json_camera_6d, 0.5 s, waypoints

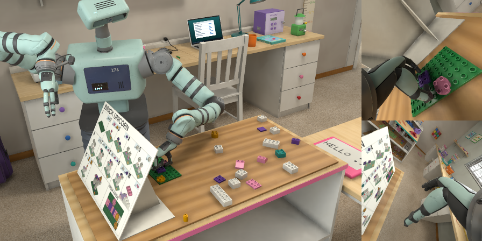R -407 -43 1159, 4 91 42, 14 41 -90, 81, tips 13 -10 103, 18 89 104, 3 89 105. L -75 183 1365, -1 92 40, 80 -23 56, 24, tips 14 -14 90, 13 -64 92, 5 -37 62. Base. Camera 797, -4 -89 -45
{"right": {"position": [-0.407, -0.043, 1.159], "rotation": [0.989, -0.099, 0.113, 0.144, 0.414, -0.899], "gripper": 0.081, "thumb": [0.013, -0.010, 0.103], "index": [0.018, 0.089, 0.104], "middle": [0.003, 0.089, 0.105]}, "left": {"position": [-0.075, 0.183, 1.365], "rotation": [-0.606, -0.321, 0.728, 0.796, -0.234, 0.559], "gripper": 0.024, "thumb": [0.014, -0.014, 0.090], "index": [0.013, -0.064, 0.092], "middle": [0.005, -0.037, 0.062]}, "base": [0.000, 0.000, 0.000]}

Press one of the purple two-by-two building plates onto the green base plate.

{"right": {"position": [-0.407, -0.043, 1.159], "rotation": [0.989, -0.099, 0.113, 0.144, 0.414, -0.899], "gripper": 0.081, "thumb": [0.013, -0.010, 0.103], "index": [0.018, 0.089, 0.104], "middle": [0.003, 0.089, 0.105]}, "left": {"position": [-0.077, 0.160, 1.353], "rotation": [-0.466, -0.379, 0.800, 0.885, -0.212, 0.415], "gripper": 0.024, "thumb": [0.013, -0.014, 0.090], "index": [0.013, -0.063, 0.092], "middle": [0.005, -0.037, 0.062]}, "base": [0.000, 0.000, 0.000]}
